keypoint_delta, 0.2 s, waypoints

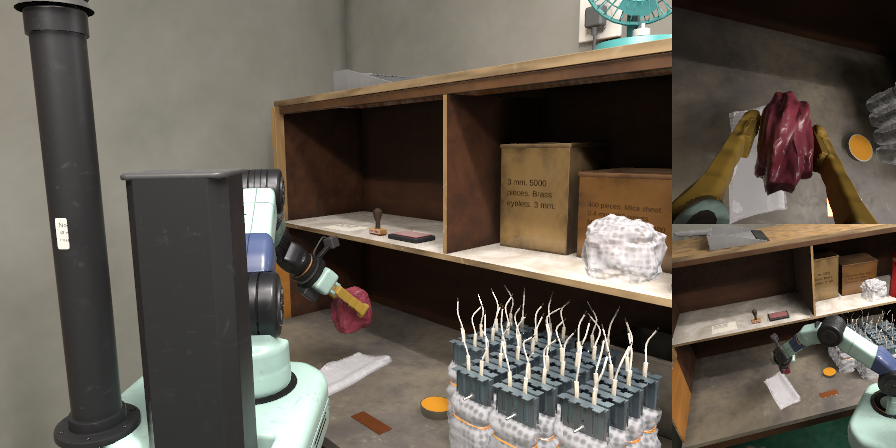R 24 338 1081, 65 66 36, 49 -1 -87, 51. Camera 502, 0 15 99, 100 3 0

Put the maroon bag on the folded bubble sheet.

R486545517506502489495503501
